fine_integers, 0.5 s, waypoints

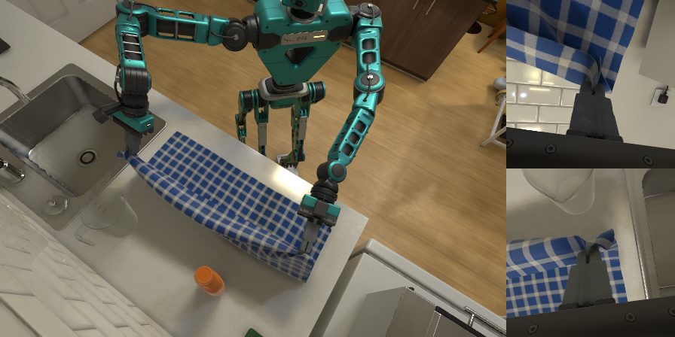R 388 -569 203, 32 -32 -89, -71 -71 0, 2. L 742 -160 195, 82 -53 -19, 54 84 0, 2. Camera 865 -345 933, -44 12 -89, 19 98 4
38767,-56925,20347,26752,-11100,6356,240,74153,-15952,19476,5030,17091,-4165,212

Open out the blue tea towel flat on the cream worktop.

38573,-56845,19393,26835,-11120,6116,0,74149,-15883,18496,5109,17287,-4127,0
